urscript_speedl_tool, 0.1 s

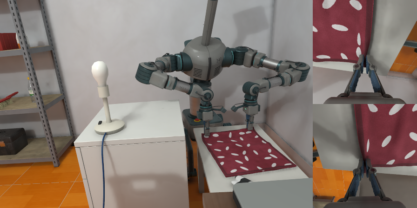R 223 546 1076, 1 100 0, 10 0 -100, 4. L 463 547 1105, 0 100 0, -11 0 99, 5. Base. Camera 1031, -3 32 95, 100 9 0

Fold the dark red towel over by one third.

speedl(in_tool([0.002, -0.141, 0.011, 0.00, 0.00, 0.00]), a=5) # right
rq_move(255) # right
speedl(in_tool([-0.003, 0.148, 0.008, 0.00, 0.00, 0.00]), a=5) # left
rq_move(239) # left
set_base([0.000, 0.000, 0.00])
